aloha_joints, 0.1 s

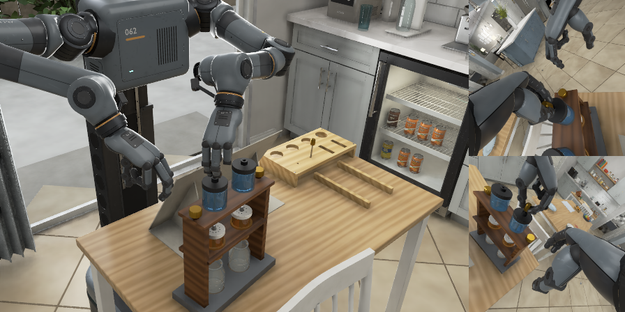R joints 39 100 -46 129 78 -42 26, 531 -285 371, 0 0 -100, 91 42 0, 73, tips 17 2 123, 28 91 124, 6 92 124, -13 40 66. L joints 70 25 -59 95 58 -69 25, 577 -135 382, 1 2 -100, -60 80 1, 9, tips 17 -35 123, 25 -60 124, 6 -59 124, -14 -43 56. Torso joints 744. Base. Camera 1259 -703 937, -64 58 -51, 66 75 3
[1.214, 0.441, -1.023, 1.651, 1.015, -1.197, 0.435, 0.09, 0.017, -0.035, 0.123, 0.025, -0.060, 0.124, 0.006, -0.059, 0.124, -0.014, -0.043, 0.056, 0.687, 1.754, -0.807, 2.254, 1.370, -0.729, 0.451, 0.76, 0.017, 0.002, 0.123, 0.028, 0.091, 0.124, 0.006, 0.092, 0.124, -0.013, 0.040, 0.066, 0.744, 0.000, 0.000, 0.000]

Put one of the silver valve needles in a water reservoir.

[1.208, 0.439, -1.028, 1.649, 1.008, -1.189, 0.435, 0.00, 0.018, -0.049, 0.119, 0.024, -0.053, 0.122, 0.006, -0.052, 0.121, -0.013, -0.043, 0.056, 0.688, 1.754, -0.807, 2.254, 1.369, -0.729, 0.451, 0.76, 0.016, 0.002, 0.123, 0.028, 0.091, 0.124, 0.006, 0.092, 0.124, -0.013, 0.040, 0.066, 0.744, 0.000, 0.000, 0.000]
